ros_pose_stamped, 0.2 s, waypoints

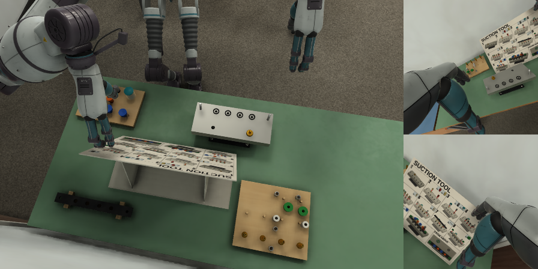R 693 -67 1074, 0 0 -100, 100 0 0, 119, tips 21 -13 152, 30 130 154, 6 130 155. L 483 442 1108, 0 0 -100, -100 0 0, 119, tips 21 14 152, 30 -130 154, 6 -130 154. Base. Camera 1008 211 1772, -36 -4 -93, -2 100 -3
right_pose: {position: {x: 0.6928, y: -0.0667, z: 1.0744}, orientation: {x: -0.707, y: -0.707, z: 0.001, w: 0.002}}
right_gripper: {position: 0.1190}
right_thumb: {thumb_x: 0.0213, thumb_y: -0.0134, thumb_z: 0.1520}
right_index: {index_x: 0.0300, index_y: 0.1296, index_z: 0.1536}
right_middle: {middle_x: 0.0057, middle_y: 0.1302, middle_z: 0.1545}
left_pose: {position: {x: 0.4834, y: 0.4418, z: 1.1083}, orientation: {x: 0.707, y: -0.707, z: -0.002, w: 0.000}}
left_gripper: {position: 0.1190}
left_thumb: {thumb_x: 0.0214, thumb_y: 0.0135, thumb_z: 0.1519}
left_index: {index_x: 0.0299, index_y: -0.1296, index_z: 0.1536}
left_middle: {middle_x: 0.0058, middle_y: -0.1301, middle_z: 0.1545}
base: {forward: 0.0000, left: 0.0000, turn_left: 0.000}

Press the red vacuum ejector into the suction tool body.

right_pose: {position: {x: 0.6904, y: -0.0649, z: 1.0762}, orientation: {x: -0.707, y: -0.707, z: 0.000, w: 0.000}}
left_pose: {position: {x: 0.4811, y: 0.4436, z: 1.1087}, orientation: {x: 0.707, y: -0.707, z: 0.000, w: 0.000}}
base: {forward: -0.0185, left: 0.0210, turn_left: -0.022}
